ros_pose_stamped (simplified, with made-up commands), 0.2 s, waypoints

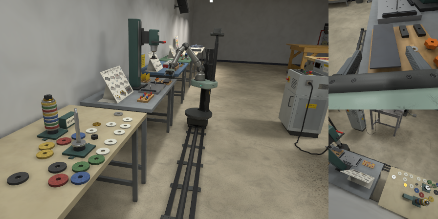R 618 -53 59, 77 54 -34, 57 -82 0, 92. Base. Camera 2646 2011 601, -65 -68 -33, -73 68 3
pose: {position: {x: 0.6178, y: -0.0535, z: 0.0586}, orientation: {x: -0.780, y: -0.246, z: -0.550, w: 0.171}}
gripper: {position: 0.0918}
base: {forward: 0.0000, left: 0.0000, turn_left: 0.000}

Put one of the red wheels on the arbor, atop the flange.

pose: {position: {x: 0.6148, y: -0.0401, z: 0.1043}, orientation: {x: -0.799, y: -0.250, z: -0.522, w: 0.165}}
